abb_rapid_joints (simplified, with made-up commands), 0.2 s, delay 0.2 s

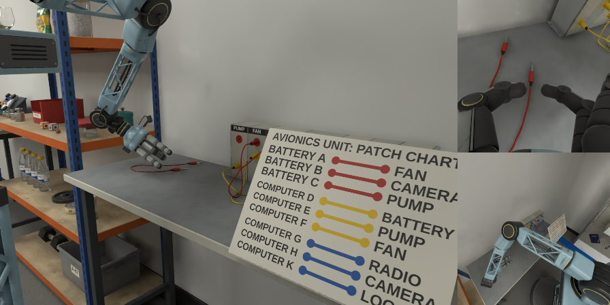R joints 16 85 39 96 63 -84 55, 741 -43 56, 31 -72 -63, -84 -52 18, 24, tips 0 -25 158, 30 124 157, 0 22 160, -30 125 157. Torso joints 791. Base. Camera -469 -713 412, 92 31 -24, 32 -95 -1
MoveAbsJ [16.4,85.2,38.8,95.7,62.7,-84.3,54.8], v10, fine, tool0;
g_MoveTo 23.8;
Set_thumb [0.0,-24.7,157.9];
Set_index [30.3,124.4,157.3];
Set_middle [0.0,22.4,160.1];
Set_ring [-30.3,124.9,156.9];
Set_torso [791.4];
Set_base [0.0,0.0,0.0];

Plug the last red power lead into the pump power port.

MoveAbsJ [17.4,88.1,36.4,91.2,60.2,-80.9,53.3], v150, fine, tool0;
g_MoveTo 23.4;
Set_thumb [0.0,-24.9,157.9];
Set_index [30.3,124.5,157.4];
Set_middle [0.0,22.2,159.8];
Set_ring [-30.3,125.6,156.2];
